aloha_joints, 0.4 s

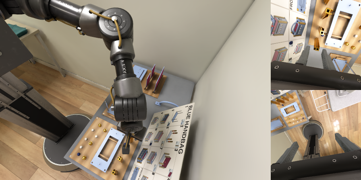R joints 136 27 -95 137 -68 39 -154, 336 -154 516, 0 0 -100, 0 -100 0, 110. L joints 83 16 -112 69 -65 2 62, 589 185 143, 0 0 -100, -99 -12 0, 36. Torso joints 860. Camera 676 56 735, -29 50 -82, 85 53 2
[1.451, 0.283, -1.951, 1.213, -1.140, 0.035, 1.079, 0.33, 2.378, 0.469, -1.658, 2.387, -1.189, 0.687, -2.688, 1.00, 0.860]

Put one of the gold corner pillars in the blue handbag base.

[1.446, 0.284, -1.952, 1.211, -1.134, 0.029, 1.076, 0.33, 2.378, 0.468, -1.658, 2.387, -1.189, 0.687, -2.688, 1.00, 0.860]
